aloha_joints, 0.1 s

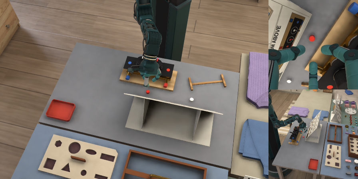R joints -61 3 112 -17 -77 -157, 291 313 103, 2 1 -100, -81 -59 -2, 37, tips 0 -27 152, 23 13 151, -22 13 152. Torso joints 777. Base. Camera 807 928 1321, -30 -43 -85, -79 61 -3
[-1.063, 0.059, 1.951, -0.289, -1.344, -2.747, 0.25, 0.000, -0.027, 0.152, 0.023, 0.013, 0.151, -0.022, 0.013, 0.152, 0.777, 0.000, 0.000, 0.000]

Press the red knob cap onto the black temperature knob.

[-1.055, 0.026, 1.851, -0.286, -1.198, -2.725, 0.12, 0.000, -0.016, 0.148, 0.010, 0.005, 0.145, -0.009, 0.005, 0.146, 0.777, 0.000, 0.000, 0.000]
